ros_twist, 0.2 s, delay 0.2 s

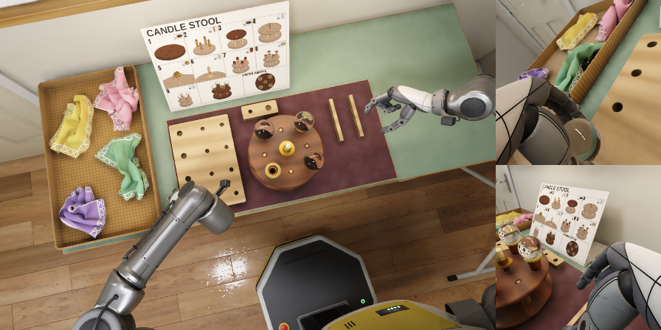R 589 -219 202, -20 54 -82, 94 34 0, 35, tips 13 16 134, 17 86 136, 7 47 80, -11 43 71. L 542 362 76, 0 0 -100, -57 -82 0, 51, tips 13 -15 134, 26 -81 136, 7 -82 135, -11 -44 62. Base. Camera 423 217 1087, 17 -6 -98, -30 -95 0

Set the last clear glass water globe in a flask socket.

right_twist: {linear: {x: 0.000, y: 0.000, z: 0.000}, angular: {x: 0.00, y: 0.00, z: 0.00}}
right_gripper: {position: 0.035}
right_thumb: {thumb_x: 0.000, thumb_y: 0.000, thumb_z: 0.000}
right_index: {index_x: 0.000, index_y: 0.000, index_z: 0.000}
right_middle: {middle_x: 0.000, middle_y: 0.000, middle_z: 0.000}
right_ring: {ring_x: 0.000, ring_y: 0.000, ring_z: 0.000}
left_twist: {linear: {x: 0.000, y: 0.001, z: 0.042}, angular: {x: 0.00, y: 0.00, z: 0.00}}
left_gripper: {position: 0.036}
left_thumb: {thumb_x: 0.000, thumb_y: 0.000, thumb_z: 0.000}
left_index: {index_x: 0.000, index_y: 0.000, index_z: 0.000}
left_middle: {middle_x: 0.000, middle_y: 0.000, middle_z: 0.000}
left_ring: {ring_x: 0.000, ring_y: 0.000, ring_z: 0.000}
cmd_vel: {linear: {x: 0.000, y: 0.000}, angular: {z: 0.00}}
